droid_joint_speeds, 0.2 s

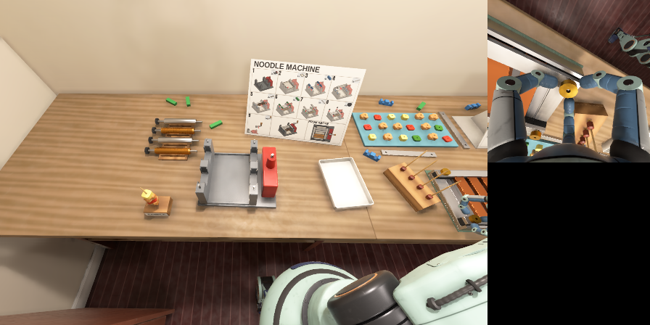R joints 65 49 85 5 45 -157, 235 -529 46, 0 0 -100, 4 100 0, 37, tips 0 -27 132, 23 13 132, -23 14 133. Torso joints 321. Base. Head 0 57. Camera 38 210 696, 54 0 -84, 0 -100 0

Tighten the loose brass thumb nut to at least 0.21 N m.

[0.00, 0.00, 0.00, 0.00, 0.01, -0.61, 0.74, 0.000, 0.000, 0.000, 0.000, 0.000, 0.000, 0.000, 0.000, 0.000, 0.000, 0.000, 0.000, 0.00, 0.00, 0.00]
